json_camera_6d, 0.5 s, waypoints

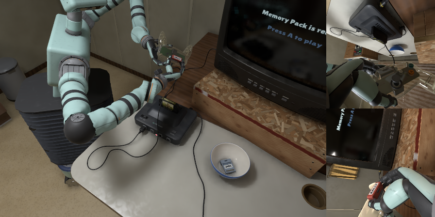R 54 -205 916, 12 -93 35, 89 25 39, 37, tips 12 15 104, 16 65 105, 3 64 105. L 23 -236 951, 83 13 -54, 22 -97 11, 64, tips 13 -2 105, 18 -79 105, 3 -79 105. Camera 806, 0 -68 -73
{"right": {"position": [0.054, -0.205, 0.916], "rotation": [0.449, -0.263, -0.854, 0.886, 0.255, 0.388], "gripper": 0.037, "thumb": [0.012, 0.015, 0.104], "index": [0.016, 0.065, 0.105], "middle": [0.003, 0.064, 0.105]}, "left": {"position": [0.023, -0.236, 0.951], "rotation": [0.510, 0.216, 0.833, 0.224, -0.968, 0.114], "gripper": 0.064, "thumb": [0.013, -0.002, 0.105], "index": [0.018, -0.079, 0.105], "middle": [0.003, -0.079, 0.105]}}

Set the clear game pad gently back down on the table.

{"right": {"position": [0.054, -0.205, 0.915], "rotation": [0.450, -0.261, -0.854, 0.886, 0.254, 0.389], "gripper": 0.060, "thumb": [0.013, 0.003, 0.104], "index": [0.018, 0.075, 0.105], "middle": [0.003, 0.075, 0.105]}, "left": {"position": [0.021, -0.236, 0.953], "rotation": [0.511, 0.215, 0.832, 0.222, -0.968, 0.114], "gripper": 0.049, "thumb": [0.013, -0.038, 0.099], "index": [0.017, -0.054, 0.104], "middle": [0.004, -0.066, 0.104]}}
